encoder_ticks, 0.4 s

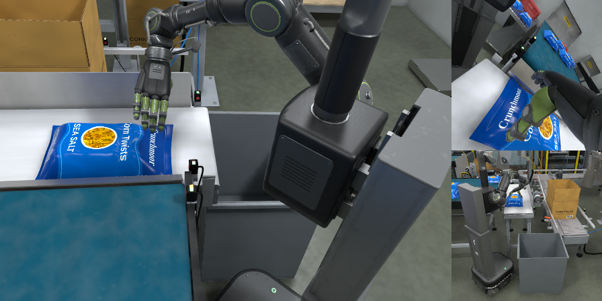R joints 140 -14 2 80 -134 83 44, 446 25 966, 3 8 -100, -62 78 4, 83, tips 16 -18 107, 25 115 100, 7 117 105, -12 117 101, -33 111 80. Torso joints 735. Camera -96 546 1570, 39 -61 -69, -79 -61 8
3646,1887,2072,2956,520,2988,2544,83,16,-18,107,25,115,100,7,117,105,-12,117,101,-33,111,80,735

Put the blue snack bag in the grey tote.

3555,1886,2130,2898,457,2944,2530,83,16,-17,107,25,116,100,7,117,105,-12,116,100,-33,110,81,735
